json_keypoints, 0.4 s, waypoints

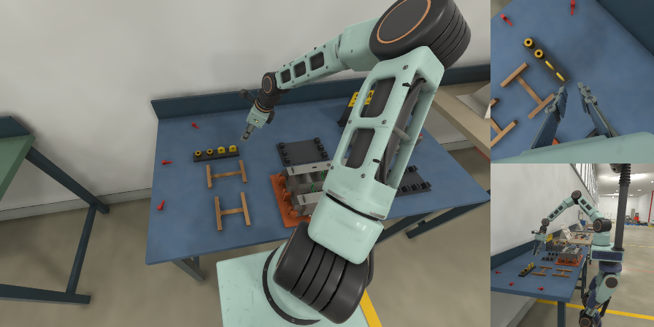R 578 -1 114, 24 27 -93, 86 -50 8, 27. Base. Camera -8 121 728, 58 -12 -81, -20 -98 0
{"arm": {"points": [549.0, -33.7, 226.1, 557.7, 10.3, 112.3, 598.2, -13.0, 116.1]}, "base": [0.0, 0.0, 0.000]}

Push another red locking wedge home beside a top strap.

{"arm": {"points": [642.5, 66.3, 190.7, 664.3, 121.4, 83.8, 700.6, 91.8, 86.3]}}
